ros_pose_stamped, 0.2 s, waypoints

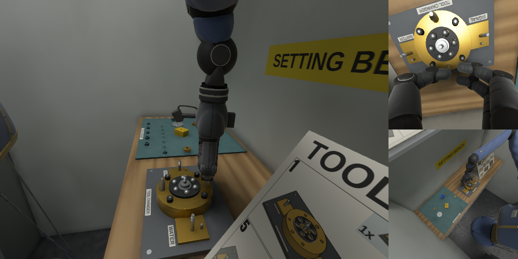R 618 -359 75, 0 0 -100, 58 81 0, 10, tips 0 -16 155, 15 17 160, -15 16 160. Camera 394 -649 328, 49 79 -37, 86 -51 5
pose: {position: {x: 0.6176, y: -0.3586, z: 0.0753}, orientation: {x: 0.307, y: 0.952, z: -0.001, w: 0.001}}
gripper: {position: 0.0097}
thumb: {thumb_x: 0.0000, thumb_y: -0.0155, thumb_z: 0.1546}
index: {index_x: 0.0152, index_y: 0.0171, index_z: 0.1598}
middle: {middle_x: -0.0152, middle_y: 0.0163, middle_z: 0.1595}

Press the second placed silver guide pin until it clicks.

pose: {position: {x: 0.6175, y: -0.3596, z: 0.0629}, orientation: {x: 0.307, y: 0.952, z: 0.002, w: 0.001}}
gripper: {position: 0.0151}
thumb: {thumb_x: 0.0000, thumb_y: -0.0211, thumb_z: 0.1615}
index: {index_x: 0.0152, index_y: 0.0172, index_z: 0.1598}
middle: {middle_x: -0.0152, middle_y: 0.0165, middle_z: 0.1595}
